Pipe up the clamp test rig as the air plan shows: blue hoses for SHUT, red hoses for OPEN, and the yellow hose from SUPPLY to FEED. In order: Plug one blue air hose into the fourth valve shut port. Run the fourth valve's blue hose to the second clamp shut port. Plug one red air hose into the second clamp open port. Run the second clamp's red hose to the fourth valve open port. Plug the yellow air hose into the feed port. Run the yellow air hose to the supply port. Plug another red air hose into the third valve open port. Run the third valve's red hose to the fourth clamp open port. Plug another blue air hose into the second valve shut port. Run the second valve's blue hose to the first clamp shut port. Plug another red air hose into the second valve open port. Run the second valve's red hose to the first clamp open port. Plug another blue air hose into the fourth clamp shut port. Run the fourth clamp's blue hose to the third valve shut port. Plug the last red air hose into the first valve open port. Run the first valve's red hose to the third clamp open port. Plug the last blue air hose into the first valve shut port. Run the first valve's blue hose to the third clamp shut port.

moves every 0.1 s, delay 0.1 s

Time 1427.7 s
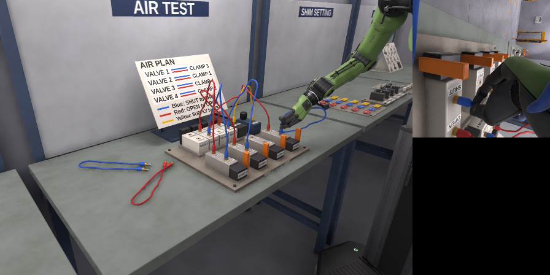C523 R580601524429563531468510406000t520541624i522558625m505532590r490542610e676543573

R500498500e501498499
R500497500
hold
hold
R501498499
Rt499493500i499505500r499513508
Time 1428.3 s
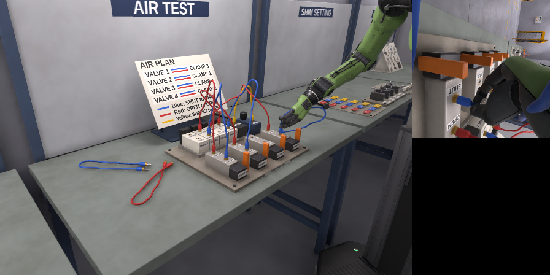C523 R580600525429563531468510406000t520541624i522558625m505532590r490543610e676542573

Rt499491501r499514508
Rr499514508
Rr498514505
Rr499513504
Rr499513502
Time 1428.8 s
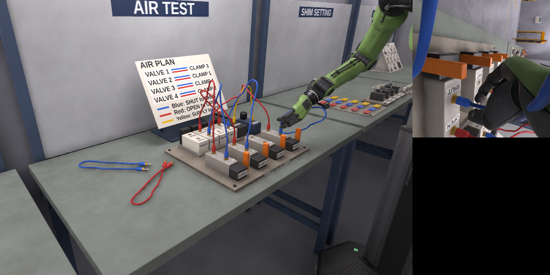C523 R580600524429563531468510406000t520533625i521563625m506533591r489559619e676542573

Rr499510501
hold
hold
hold
R504499498
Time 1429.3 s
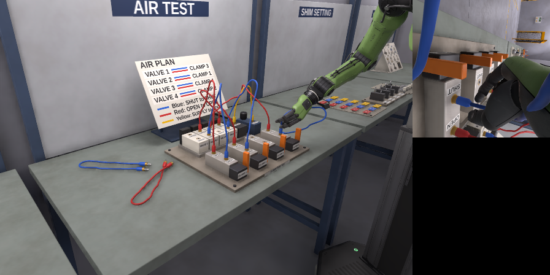C523 R580600524429563531468510406001t519532625i521563625m506533591r487574622e676542573

R507498496500500499500
R509496495500500499500
R510496495500499499500
R510496495500499499500
R510497495
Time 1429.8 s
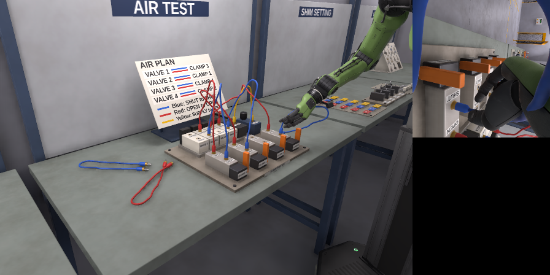C523 R584599522430564530469511405001t519532625i521563625m506533591r487574622e678541573

R510497495500500499500
R510497496500500499500
R509497495500499499500
R509497494
R508497492
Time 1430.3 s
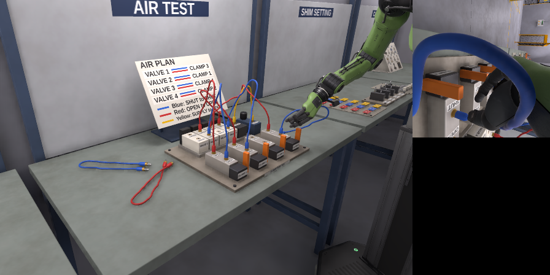C523 R589597519431566529471511405001t519532625i521563625m506533591r487574622e682541573

R507498491
R507499491
R507499492
R508499492500500500500
R508499492
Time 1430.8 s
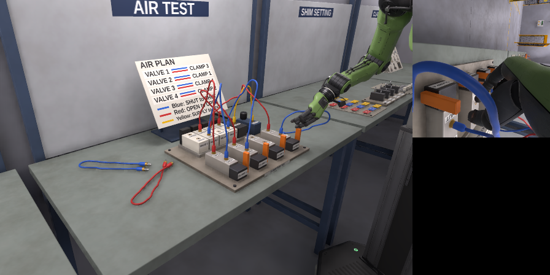C523 R593596515431566530470511405001t519532625i521563625m506533591r487574622e688544568

R507498492
R507498492
R508499492500501500500
R508499491
R507498491
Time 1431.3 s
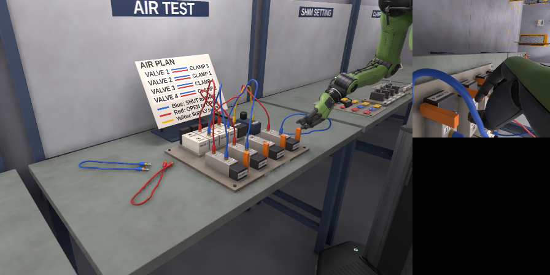C523 R597595510431566530470511405001t519532625i521563625m506533591r487574622e694546561

R507498492
R508499492
R508499492
R507499492500500500500
R506499493
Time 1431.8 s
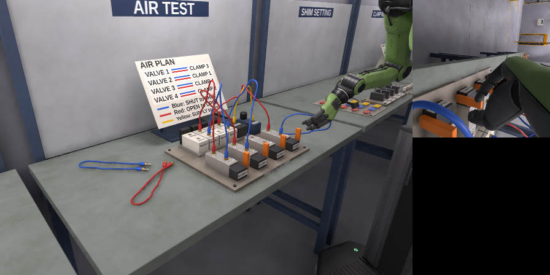C523 R601595506431565531469512406001t519532625i521563625m506533591r487574622e701548552

R504499496500500500500
hold
hold
hold
R500498500e500497499
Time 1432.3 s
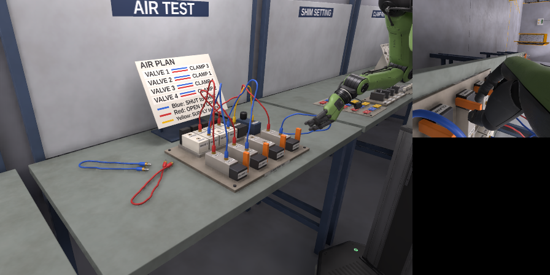C523 R603594504431565531469512406001t519532625i521563625m506533591r487574622e704549548

R500491499e500491499
R500483499e500484500
R500478500e499480501
R500477500e499479502
R500479500e500480500
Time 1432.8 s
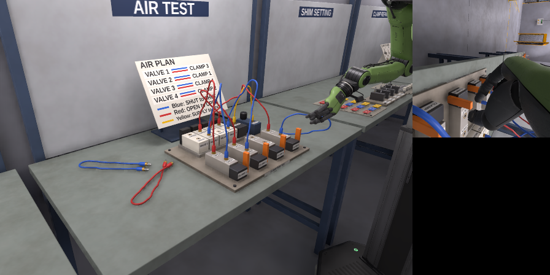C523 R603586504431565531469512406001t519532625i521563625m506533591r487574622e704543548

R500486500e500482498
hold
hold
hold
hold
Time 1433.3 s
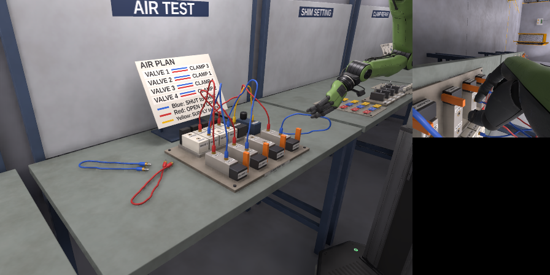C523 R603582504431565531469512406001t519532625i521563625m506533591r487574622e704536548

R500499500
B498500500
B488500500
B473500500
B459500501
